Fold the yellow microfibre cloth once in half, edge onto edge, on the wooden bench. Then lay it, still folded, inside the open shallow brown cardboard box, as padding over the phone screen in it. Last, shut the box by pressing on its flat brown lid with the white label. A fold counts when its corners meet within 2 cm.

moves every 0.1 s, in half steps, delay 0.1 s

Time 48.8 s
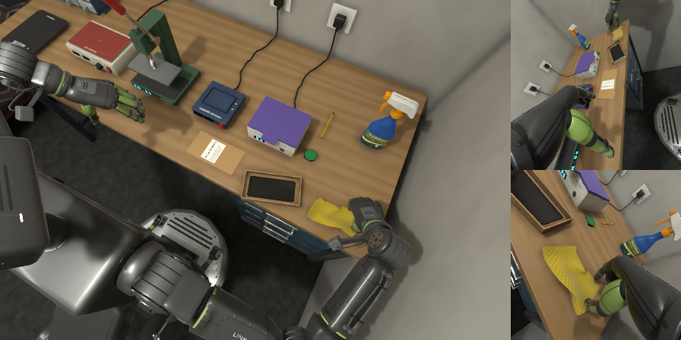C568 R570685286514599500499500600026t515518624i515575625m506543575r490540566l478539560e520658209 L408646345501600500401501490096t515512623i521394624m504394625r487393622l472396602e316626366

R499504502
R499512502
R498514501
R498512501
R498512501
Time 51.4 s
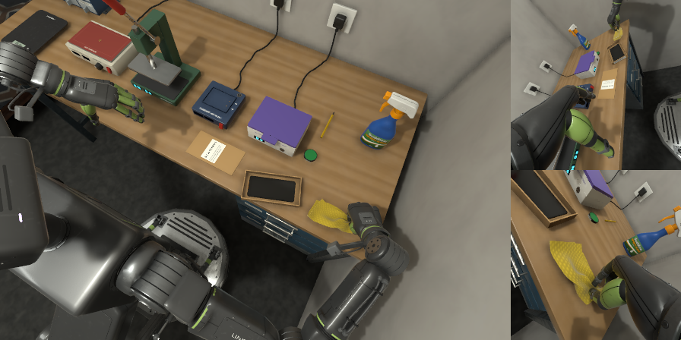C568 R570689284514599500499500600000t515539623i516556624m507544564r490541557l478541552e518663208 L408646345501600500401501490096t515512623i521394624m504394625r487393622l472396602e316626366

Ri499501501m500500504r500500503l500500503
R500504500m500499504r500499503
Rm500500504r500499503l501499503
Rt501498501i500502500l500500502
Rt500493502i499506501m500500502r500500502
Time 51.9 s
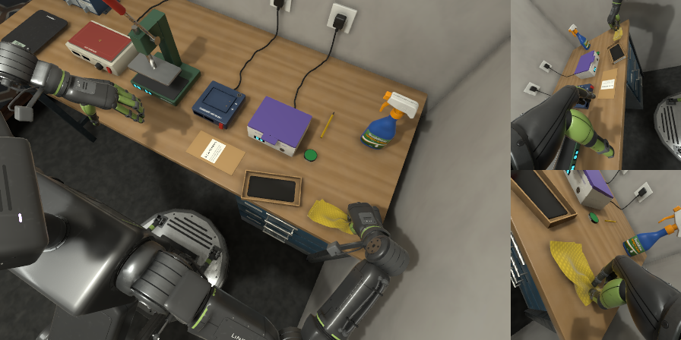C568 R570689284514599500499500600000t515539623i516556625m507544569r490541561l478540555e518663208 L408646345501600500401501490096t515512623i521394624m504394625r487393622l472396602e316626366

Rt500485501i499514501m499500502r500500502l500500502
Rt500479501i499519501m499500502r500500502
Rt500480501i499518501m500500502r500500502
Rt501482500i499516500m500500502r500500502l500500501
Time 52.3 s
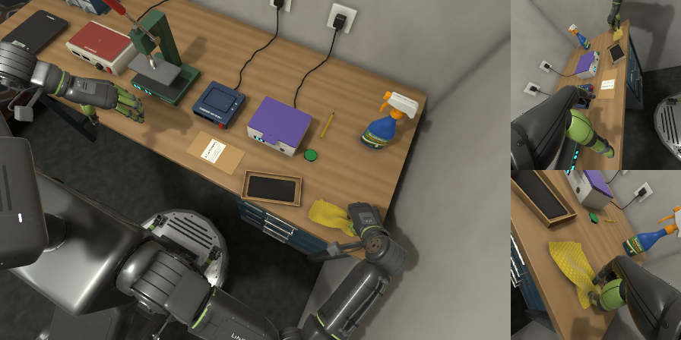C568 R570689284514599500499500600009t514530624i516565625m506544571r490541563l478540558e518663208 L408646345501600500401501490096t515512623i521394624m504394625r487393622l472396602e316626366

Rt502486500i500512500m500500502r500500502l500500501
Rt502488500i500509499m500500502
Ri500505500
R499504496t501499501i500501500l501499501
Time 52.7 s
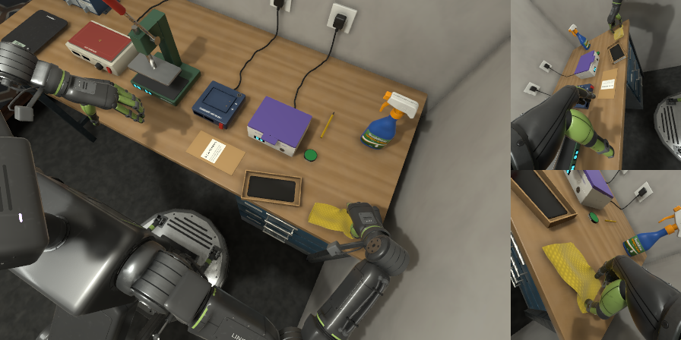C568 R570689284514599500499500600031t515516623i515580625m506544574r490541566l478540559e518663208 L408646345501600500401501490096t515512623i521394624m504394625r487393622l472396602e316626366

R498504494t501515499i501486499m500500498r500500499l501500499
R498504494t503530495i503472495m500500497r500500497l501500498
R499504496t501503500i500498500m500499500r500500501l500500501
R499504496t502512498i501491499m500500499r500500499l500500499
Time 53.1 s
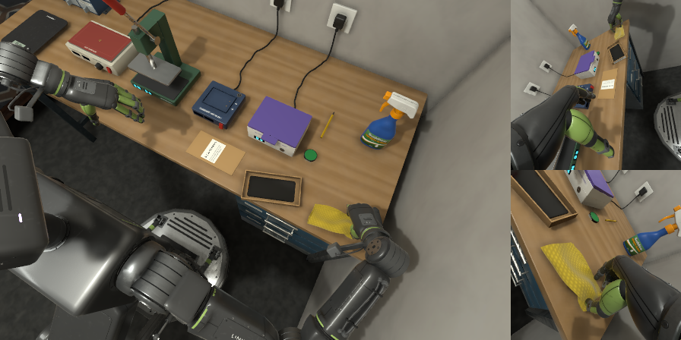C568 R570689282514599500499501600008t515530622i517564623m506544572r490541564l479540558e518664207 L408646345501600500401501490096t515512623i521394624m504394625r487393622l472396602e316626366

R501502496t501512497i501488497m500500497r500500497l500500498
R500502494t501509499i501487498m500500497r500500497
Rt501503500i500496499m500500497r500500497l501501498
R499500496t500498502i499503502m500500497r500500497l501501498
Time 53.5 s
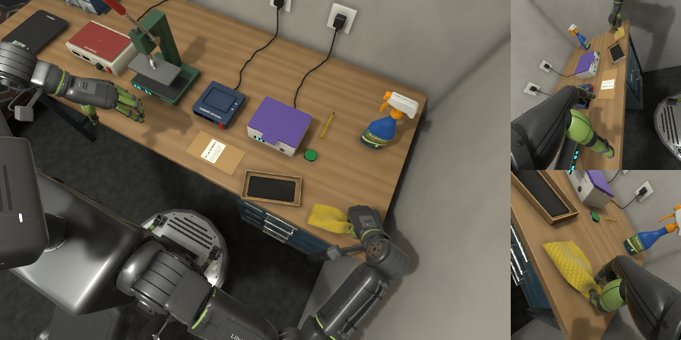C568 R570689281514599500499500600000t516539621i517557622m506543570r490540562l479540556e517664207 L408646345501600500401501490096t515512623i521394624m504394625r487393622l472396602e316626366

R498500494t500496502i499504502m500500497l500501498
R498500494t500494502i499504502m500500497r500500497l500500498
R501502496t500495502m500501499r499501499l500500499
R501502496t500495502m500500501r499501500
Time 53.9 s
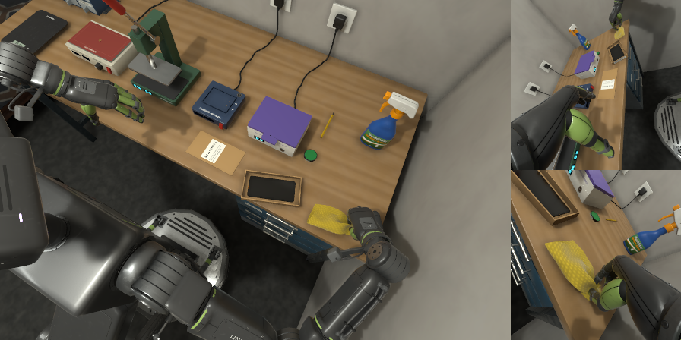C568 R570689280514599500499500600000t516537622i516561624m506544566r490540559l479540554e517665207 L408646345501600500401501490096t515512623i521394624m504394625r487393622l472396602e316626366

R500502494i499503501m500500502r500501502l500500502
R500502494t499496502m500500503r500500503
Rm500500503l500499503
R499504498m500500503r500500502
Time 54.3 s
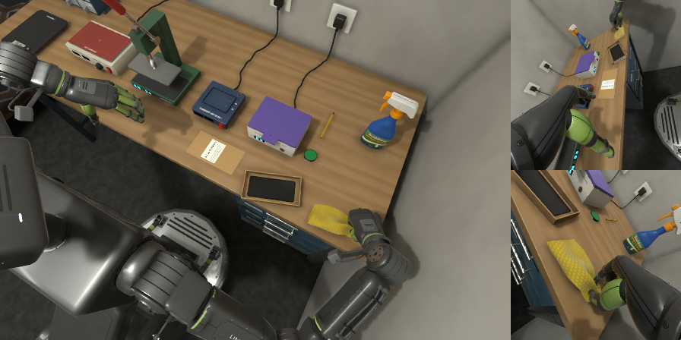C568 R570689279514599500499500600003t515536623i516563625m507544569r490541561l478540555e517666207 L408646345501600500401501490096t515512623i521394624m504394625r487393622l472396602e316626366

R499504498t500496501r500500502l501499502
Rm500500502
hold
Rr500500501l500500501
Rm500500501
hold
R500502500
hold
R500500500
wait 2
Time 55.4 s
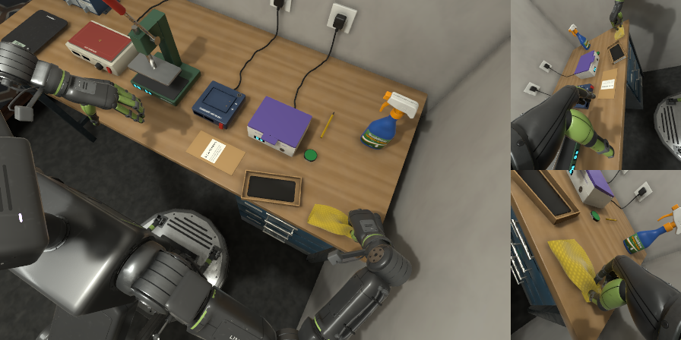C568 R570689279514599500499500600003t515535623i515563625m507543572r490541564l479539558e517666207 L408646345501600500401501490096t515512623i521394624m504394625r487393622l472396602e316626366

R500498500
hold
Rr500500501
R498496501
R498490501
R499480502
R497468503502502499500
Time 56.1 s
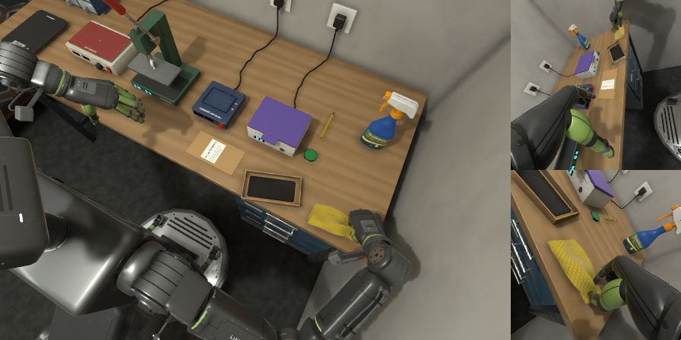C568 R570688279514599500499501600006t515532624i515564625m507543572r490541565l479539558e517665207 L408646345501600500401501490096t515512623i521394624m504394625r487393622l472396602e316626366

R489464505501508504500t500487500i500511500m499500502r500500501l500500501
R479466506500516506500t500485500i500513500
R471474509500524508500
R467484510504528511500t500494500e493506492
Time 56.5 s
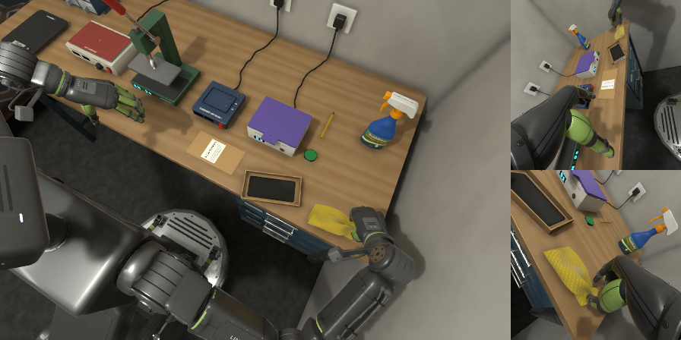C568 R567681280511599499507500600023t515521624i516574625m506543574r490541566l478539559e517665207 L408646345501600500401501490096t515512623i521394624m504394625r487393622l472396602e316626366

R466488511504528511500
R467490510501528510500
R474490510501522510500
R480492508500516508500
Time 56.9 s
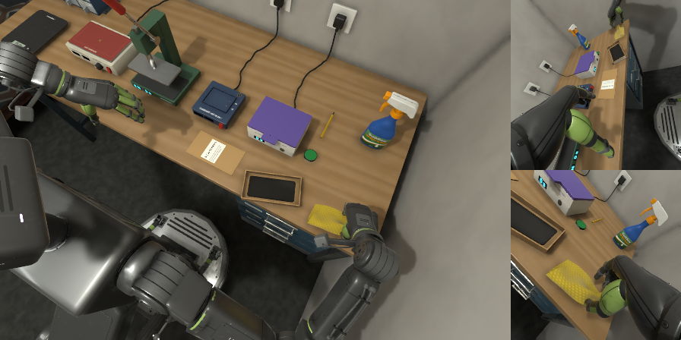C568 R560679282503600500528499596028t515517624i515577625m506543574r490541566l478539559e516666205 L408646345501600500401501490096t515512623i521394624m504394625r487393622l472396602e316626366

R489496504
R494498502500502500500
hold
hold
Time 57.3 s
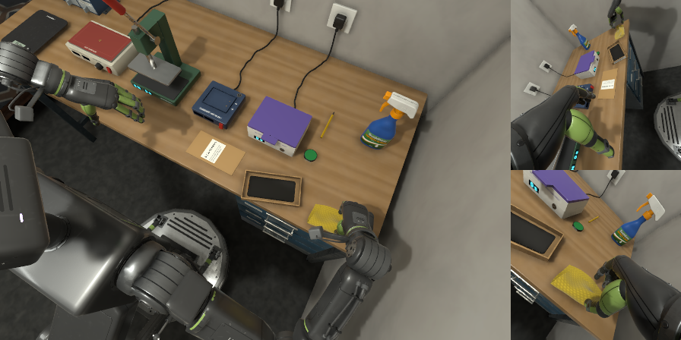C568 R558678282500600500533500594028t515517624i515577625m506543574r490541566l478539559e515667205 L408646345501600500401501490096t515512623i521394624m504394625r487393622l472396602e316626366

Rt499492500i505501500m500496501
Rt497482501m500500506
Rt497481500i505501500m500503509
Rt497483499m500503509
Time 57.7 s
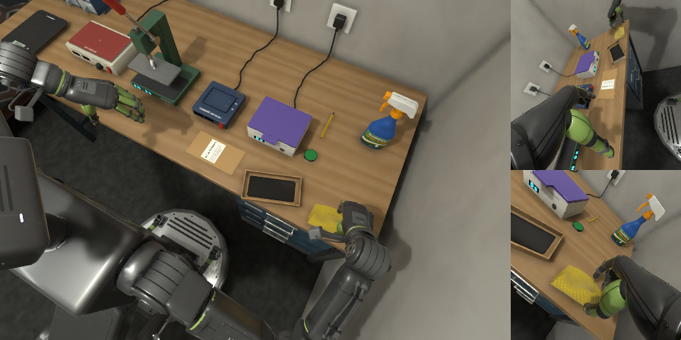C568 R558678282500600500533500594042t512503625i520578625m506543580r490541566l478539559e515667205 L408646345501600500401501490096t515512623i521394624m504394625r487393622l472396602e316626366

Rt497484497m499504509
Rt498486497m499505509
Rm500506509
Rm500506509
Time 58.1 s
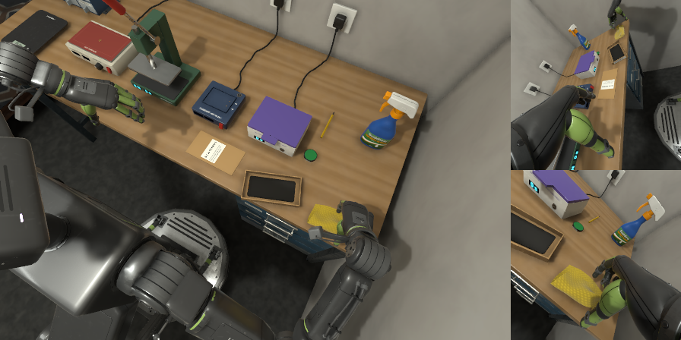C568 R558678282500600500533500594062t510486622i521578625m505548591r490541566l478539559e515667205 L408646345501600500401501490096t515512623i521394624m504394625r487393622l472396602e316626366

Rm500507508
Rm499508508
Rm500509508
Rm500509507
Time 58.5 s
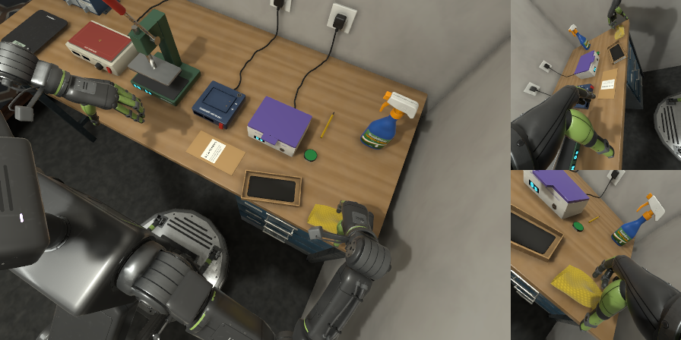C568 R558678282500600500533500594068t510485621i521578625m505557602r490541566l478539559e515667205 L408646345501600500401501490096t515512623i521394624m504394625r487393622l472396602e316626366

R500498500m500510507
R502502493m500511506
R506504486m500511506
R507504483m500512505
